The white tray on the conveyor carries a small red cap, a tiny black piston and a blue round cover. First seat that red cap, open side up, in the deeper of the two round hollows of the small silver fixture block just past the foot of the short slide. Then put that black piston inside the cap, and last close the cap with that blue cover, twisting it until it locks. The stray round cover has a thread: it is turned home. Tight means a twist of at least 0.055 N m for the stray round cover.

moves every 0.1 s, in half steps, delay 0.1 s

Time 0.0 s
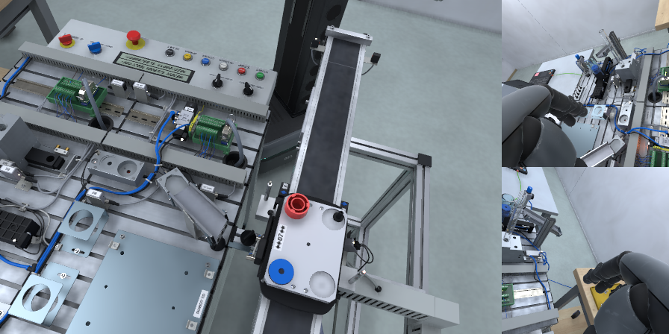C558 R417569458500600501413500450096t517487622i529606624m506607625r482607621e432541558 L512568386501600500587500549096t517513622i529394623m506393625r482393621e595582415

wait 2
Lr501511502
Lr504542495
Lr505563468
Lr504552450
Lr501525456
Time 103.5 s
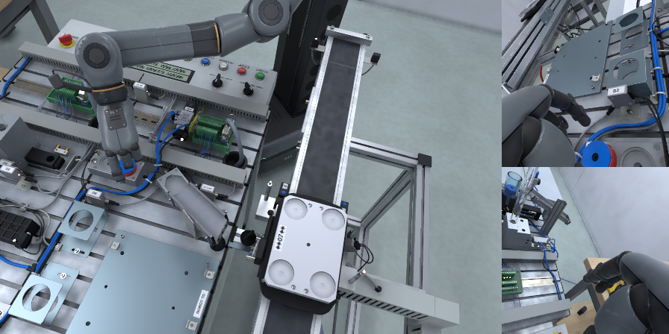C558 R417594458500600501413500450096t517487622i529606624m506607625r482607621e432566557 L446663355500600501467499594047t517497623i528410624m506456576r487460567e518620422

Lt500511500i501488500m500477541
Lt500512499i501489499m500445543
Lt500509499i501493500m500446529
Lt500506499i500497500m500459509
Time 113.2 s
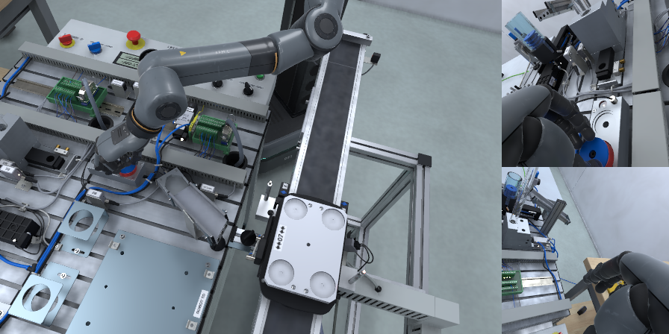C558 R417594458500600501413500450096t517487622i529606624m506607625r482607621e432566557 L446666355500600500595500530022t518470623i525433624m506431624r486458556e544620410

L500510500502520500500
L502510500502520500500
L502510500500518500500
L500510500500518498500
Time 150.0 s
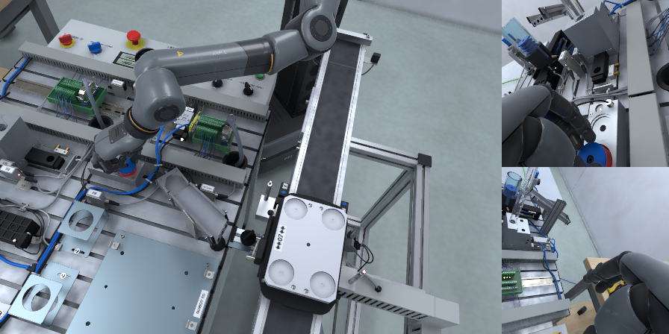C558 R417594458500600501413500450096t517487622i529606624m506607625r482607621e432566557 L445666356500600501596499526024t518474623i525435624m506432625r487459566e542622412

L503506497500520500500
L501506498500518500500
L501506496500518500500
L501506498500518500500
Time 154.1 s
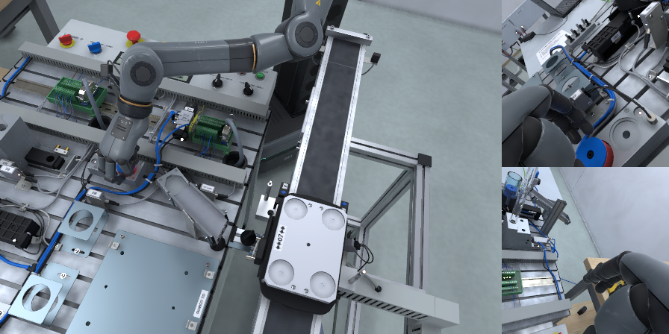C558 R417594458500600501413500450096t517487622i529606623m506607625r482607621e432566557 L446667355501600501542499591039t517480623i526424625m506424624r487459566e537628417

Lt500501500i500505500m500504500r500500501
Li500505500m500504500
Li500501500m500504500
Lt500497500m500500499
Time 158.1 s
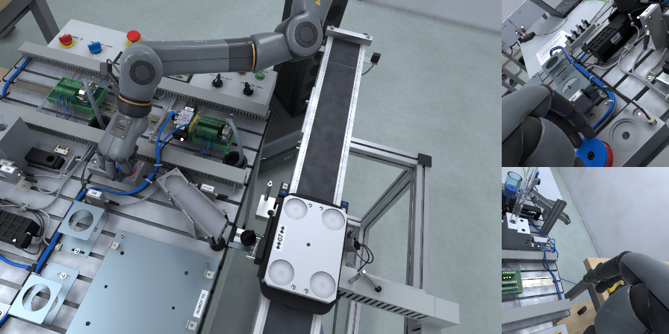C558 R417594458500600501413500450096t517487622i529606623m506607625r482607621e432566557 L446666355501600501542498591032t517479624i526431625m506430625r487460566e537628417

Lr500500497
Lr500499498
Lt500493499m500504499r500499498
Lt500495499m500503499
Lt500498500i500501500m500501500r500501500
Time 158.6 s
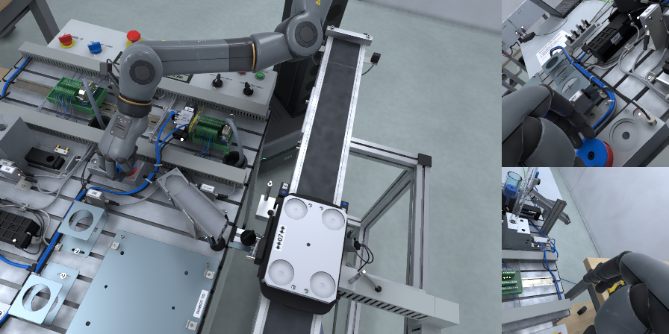C558 R417594458500600501413500450096t517487622i529606623m506607625r482607621e432566557 L446666355501600501542498591030t517478624i526431625m506431625r487459563e537628417

Lt500501500i500499500m500499500r500501501
Lt500502500i500498500m500498500
Lt500502500i500498500m500498500
Lt500503500i500497500m500497500
Lt500504500i500496500m500496500
Lt500504500
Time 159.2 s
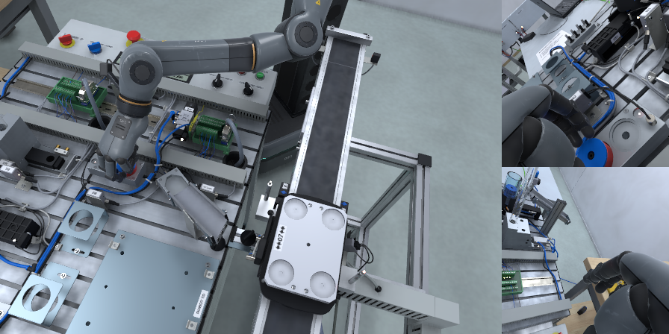C558 R417595458500600501413500450096t517487622i529606624m506607625r482607621e432566557 L446666355501600501542498591036t517481624i526428625m506428625r487460563e537628417

Lt500501500m500497500r500500501
Li500499500r500500502
Li500499500r500500503
L500496502
L500492502t500497500i500502500m500503500r500500502
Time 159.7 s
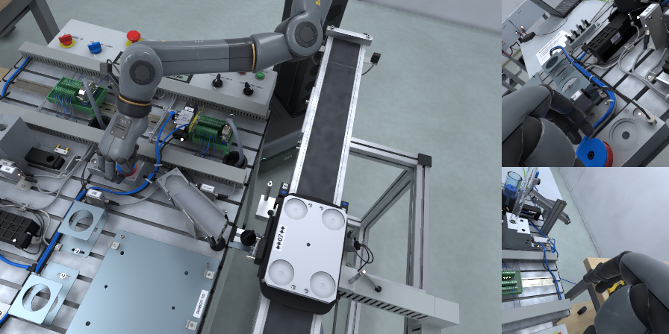C558 R417594458500600501413500450096t517487622i529606623m506607625r482607621e432566557 L446666355501600501542498591041t517482624i526425625m506424625r487460565e537628417

L502492501t500495499m500503499
L503494503t500498500
Lt500496500i500502500m500502500
Lt500501500i500501500m500500501
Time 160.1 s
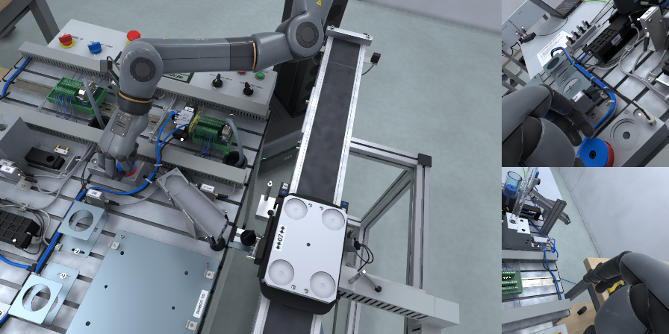C558 R417594458500600501413500450096t517487622i529606623m506607625r482607621e432566557 L446665356501600501542499591036t517479623i526427625m506427624r487460567e537628417

Lt500499500i500503500m500502500
Lt500496500i500505500m500505500
Lt500496500m500506500
Lt500496500i500505500m500505500
Lt500496500i500505500m500501500
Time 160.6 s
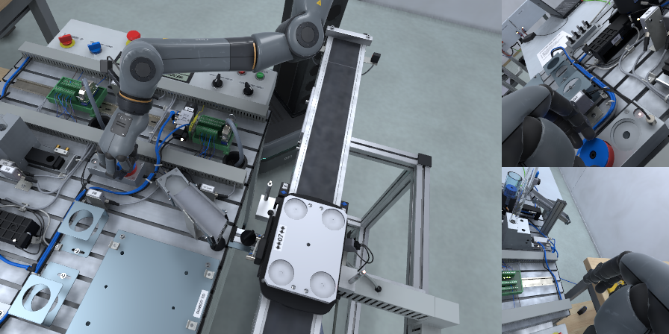C558 R417595458500600501413500450096t517487622i529606624m506607625r482607621e432566557 L446665356501600501542499591027t517475623i525432625m506431625r487460567e537628417

hold
Lt500496500
Lt500499500m500503499
Lt500496499i500503499m500505498r500500498
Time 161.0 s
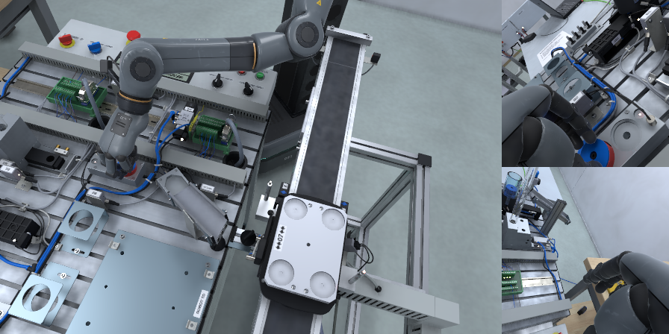C558 R417595458500600501413500450096t517487622i529606624m506607625r482607621e432566557 L446665356501600501542499591021t517471623i525436625m506431625r487460567e537628417

Lr500500497
Lr500500497
Lt500498499r500500497
Lt500497499i500501500m500505499r500500497
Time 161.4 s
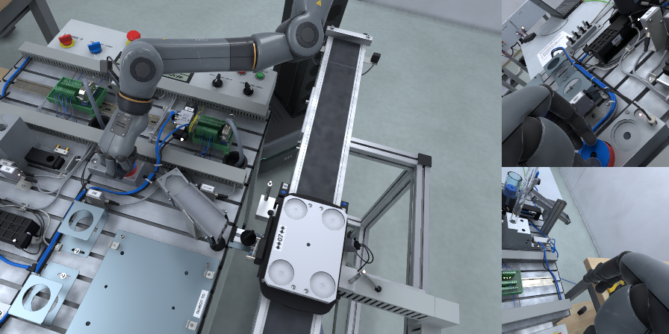C558 R416595458500600501413500450096t517487622i529606623m506607625r482607621e432566557 L446665355501600501542499591016t517468622i525439624m506432624r487460563e537628417

Lt500497499i500502500
Lt501497499i500502499m500506498r500499498
Lt501497499i500502499r500499498
Lt501496499m500507498r500499498
Li500501500r500499497
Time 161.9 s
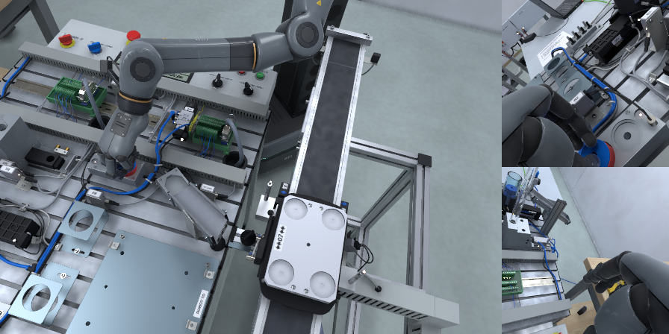C558 R417595458500600501413500450096t517487622i529606623m506607625r482607621e432566557 L446665355501600501542499591011t518464621i525441623m506433625r487459560e537628417

L499502502
Lr500499498
hold
L501502504t500501500m500505498r500499499
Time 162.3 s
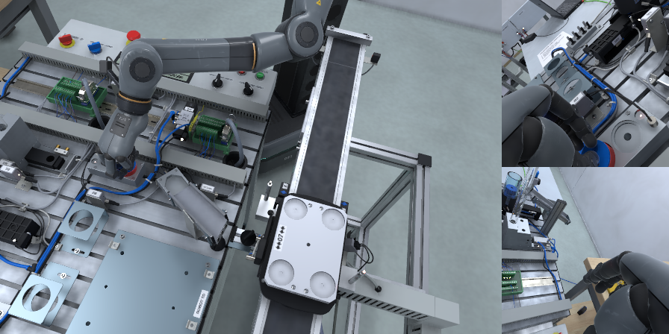C558 R417595458500600501413500450096t517487622i529606624m506607625r482607621e432566557 L446665355501600501542499591007t518462621i525442623m506433625r487458558e537628417

Li500499500
L501504504t499502500
L501506504
L501510504t500499500
L501512504i500501500m500506498
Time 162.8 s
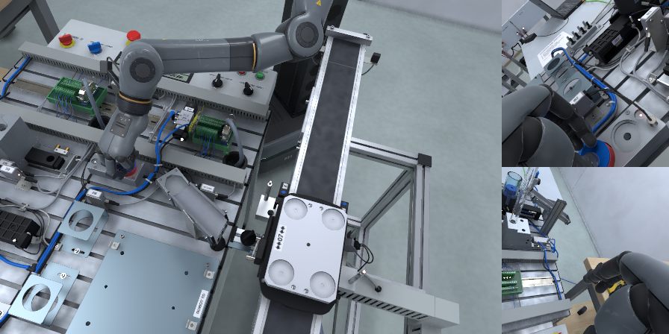C558 R417595458500600501413500450096t517487622i529606623m506607625r482607621e432566557 L446665355501600500542499591010t518463621i525441623m506433624r486457557e537628417

L501514506
L501516506
hold
L502518508
hold
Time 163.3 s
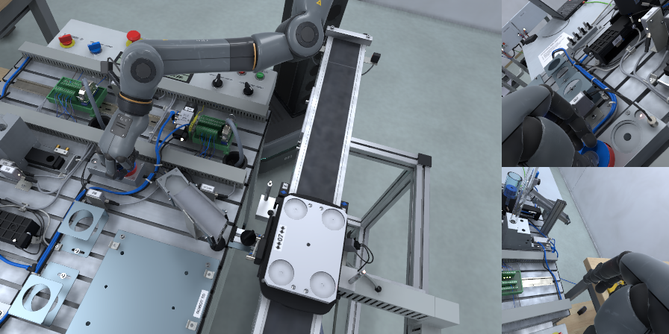C558 R417594458500600501413500450096t517487622i529606624m506607625r482607621e432566557 L446665355500600500542500591007t518462621i525442623m506434624r486457557e537629417

L503520505504506499500
L503520505504512499500
L502520508503516497500
L502520508503518497500t500501500
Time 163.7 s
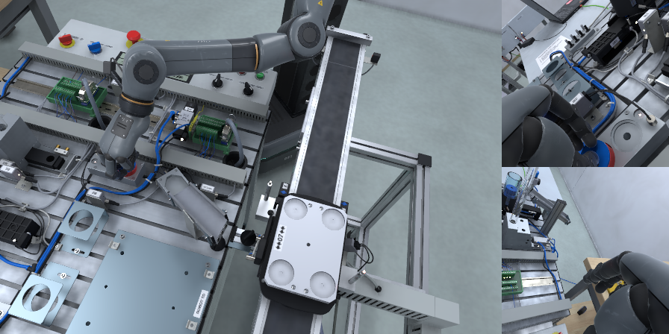C558 R417594458500600501413500450096t517487622i529606624m506607625r482607621e432566557 L446665355499600500547501588008t518462621i525441623m506434624r486457557e539629417

L502520508503518497500i500501500
L502522508503516497500
L502522508503512497500t500499500
L502522508503510497500
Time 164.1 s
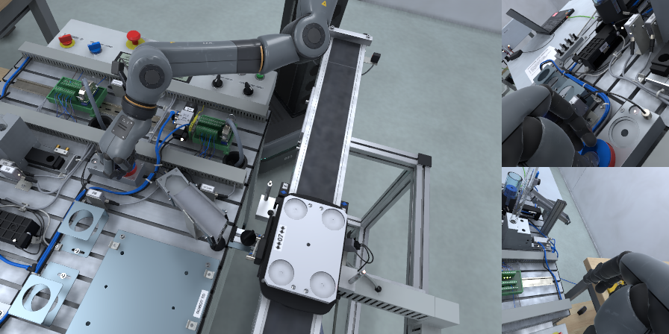C558 R417594458500600501413500450096t517487622i529606624m506607625r482607621e432566557 L446665355499600499556501583009t518463621i525440623m506434624r486457557e541628416

L502520508503508495500
L500522508503506495500
L500522508503506497500
L502522508503506497500t500501500
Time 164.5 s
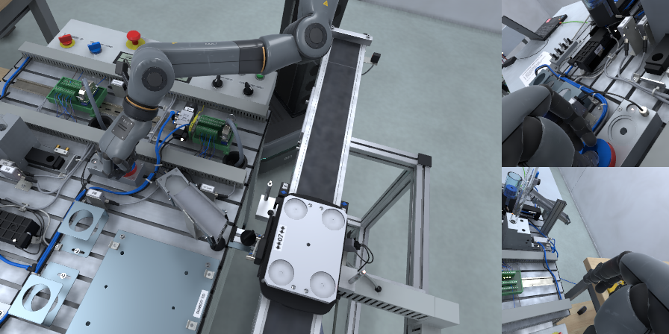C558 R417594458500600501413500450096t517487622i529606624m506607625r482607621e432566557 L446665355499600499560501580007t518461621i525440623m506435624r486457557e542628416

L502520508503508497500i500501500m500504499
hold
L500522508503506495500
L500522508503508495500i500502500m500504498
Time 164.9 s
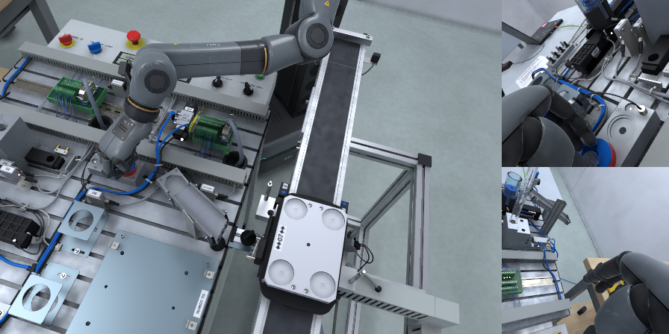C558 R417594458500600501413500450096t517487622i529606624m506607625r482607621e432566557 L446665355499600499563501578008t518462621i525440623m506435624r486457557e542628416

L500522508503508497500t500499500
L500520508503506497500m500504498
L500520508503506497500
L500522508503506495500
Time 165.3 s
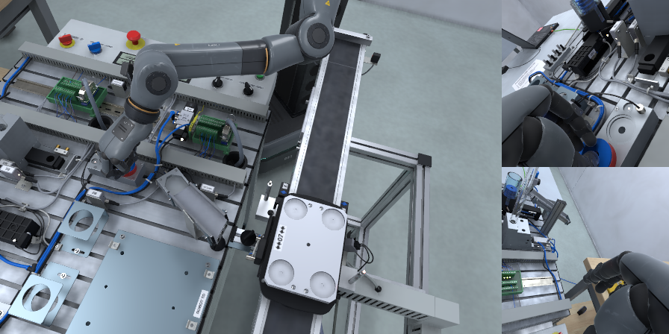C558 R417594458500600501413500450096t517487622i529606623m506607625r482607621e432566557 L446665355499600499566501575008t518462621i525440623m506435624r486457557e543628415

L502522508503508495500t500501500
L502520510i500501500
L502520510503506497500m500503499
L500522508503508497500
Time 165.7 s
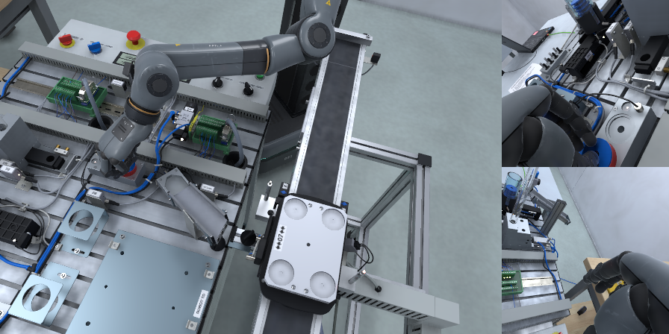C558 R417594458500600501413500450096t517487622i529606624m506607625r482607621e432566557 L446665355499600499569501572008t518462621i525440623m506435624r486457557e543628415

L500522508503512495500t500499500i500502500m500504499
L500520508503516495500
L500522508503514497500
L500522510503508497500
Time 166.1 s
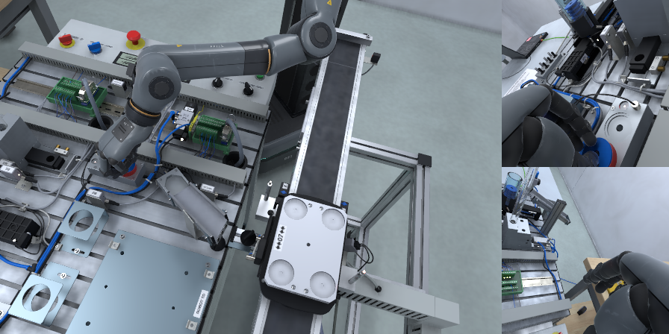C558 R417594458500600501413500450096t517487622i529606624m506607625r482607621e432566557 L446665355499600499575501566007t518462621i525440623m506435624r486457557e544627414

L502522510503506495500t500501500
L500522510503508495500t500502501i500501500m500503499
L500522508505508497500t500503501i500501500
L500522508505506497500
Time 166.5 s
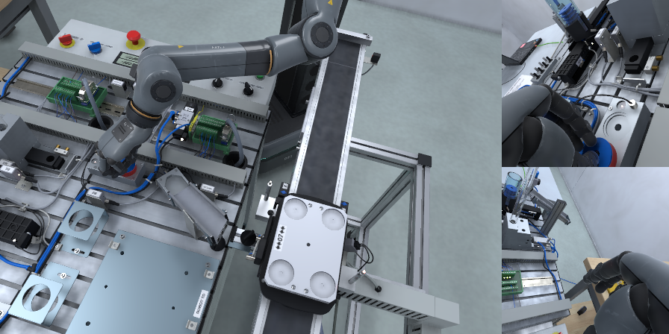C558 R417594458500600501413500450096t517487622i529606624m506607625r482607621e432566557 L446665355499600499577501563008t518462621i525440623m506435624r486457557e544627414

L500522510503506497500m500502499
L500522510503508495500t499502500
L502520510503508495500i500499500
L502522508503506497500t500501500i500501500
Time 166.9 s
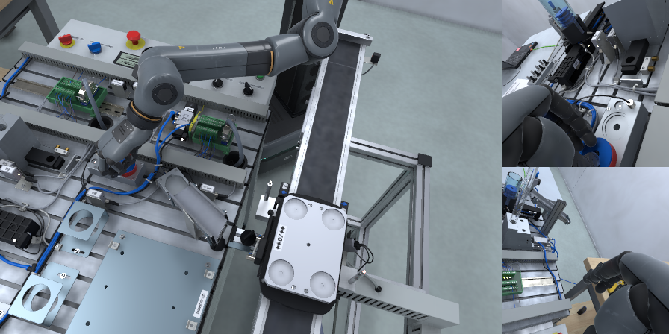C558 R417594458500600501413500450096t517487622i529606624m506607625r482607621e432566557 L446665355500600500580501560010t518464621i525440623m506435624r486457557e544626414

L500522508503506497500t500498500m500504499
L500520508503508495500i500502500
L500522508501512496500t500497499
L500522508501516498500
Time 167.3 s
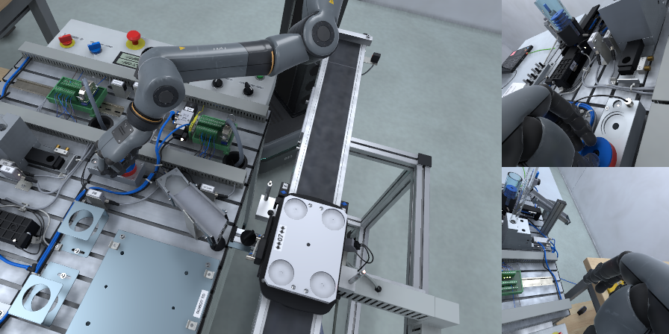C558 R417594458500600501413500450096t517487622i529606624m506607625r482607621e432566557 L447665355499600500582501557010t518463621i525440623m506435624r486457557e544626414

L502522510503518497500t500499500
L502522510503518497500t500501501
hold
Lt500502500i500501500
